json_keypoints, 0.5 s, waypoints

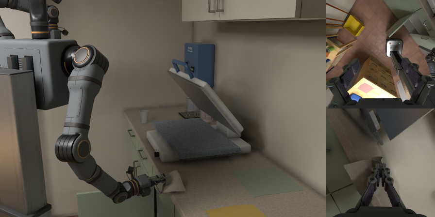R 334 -360 47, 91 -42 0, -20 -43 88, 2. L 402 338 519, 0 0 -100, 0 -100 0, 106. Camera -775 -1001 685, 84 49 -25, 50 -86 -1
{"right": {"points": [225.3, -309.3, 46.5, 336.3, -355.2, 36.9, 331.9, -364.8, 56.3]}, "left": {"points": [402.6, 337.9, 638.6, 402.3, 274.8, 518.6, 402.4, 400.8, 518.5]}}

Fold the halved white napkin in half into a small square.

{"right": {"points": [214.4, -344.7, 60.8, 330.9, -373.6, 51.1, 329.6, -378.4, 70.6]}, "left": {"points": [402.0, 337.5, 638.8, 401.9, 274.5, 518.8, 402.0, 400.5, 518.8]}}
